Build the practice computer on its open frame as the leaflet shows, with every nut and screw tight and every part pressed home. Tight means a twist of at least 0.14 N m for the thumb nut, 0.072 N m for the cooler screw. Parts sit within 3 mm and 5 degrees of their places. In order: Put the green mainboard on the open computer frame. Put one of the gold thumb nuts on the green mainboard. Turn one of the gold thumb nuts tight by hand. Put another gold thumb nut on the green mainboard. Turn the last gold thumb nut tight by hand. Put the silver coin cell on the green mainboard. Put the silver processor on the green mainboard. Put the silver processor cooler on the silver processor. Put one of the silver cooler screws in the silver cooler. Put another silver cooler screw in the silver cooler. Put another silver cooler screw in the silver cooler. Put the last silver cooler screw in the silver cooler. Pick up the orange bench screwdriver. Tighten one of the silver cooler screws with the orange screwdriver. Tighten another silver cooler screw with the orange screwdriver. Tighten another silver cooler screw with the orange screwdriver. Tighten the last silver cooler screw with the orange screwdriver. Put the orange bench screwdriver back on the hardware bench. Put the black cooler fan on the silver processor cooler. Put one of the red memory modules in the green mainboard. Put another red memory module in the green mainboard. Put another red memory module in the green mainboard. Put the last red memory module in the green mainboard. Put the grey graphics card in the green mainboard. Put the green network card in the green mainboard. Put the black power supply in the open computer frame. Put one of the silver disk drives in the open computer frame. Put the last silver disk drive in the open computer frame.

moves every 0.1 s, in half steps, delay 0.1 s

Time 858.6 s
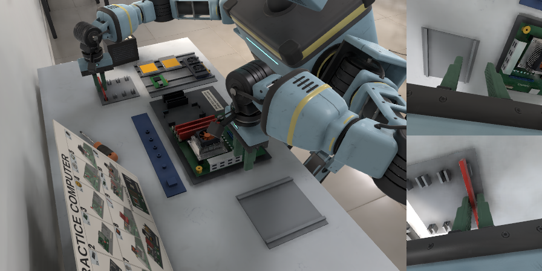C542 R398681514500600500408500460006e455624565 L515648388500600501460499592039e572597335

R500500500498500501497
hold
hold
R500502500500500500504
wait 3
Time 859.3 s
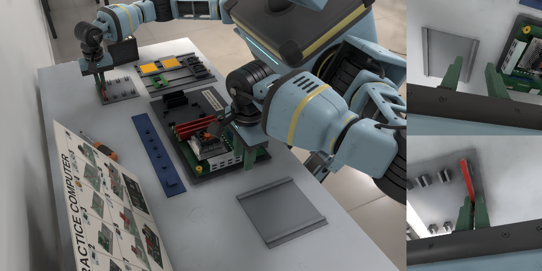C542 R398681514500600500408500460005e455624566 L515648388500600501460499592039e572597335

hold
R499500498
R499500498500500500500
R500498500
R500494500
R500492500
R500492500
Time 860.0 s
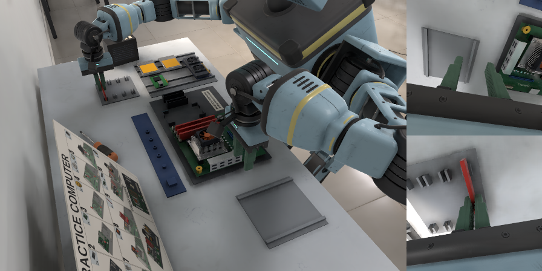C542 R398680514500600500408500460005e455623566 L515648388500600501460499592039e572597335

R498492501
R498492501
R499490498
R499490498
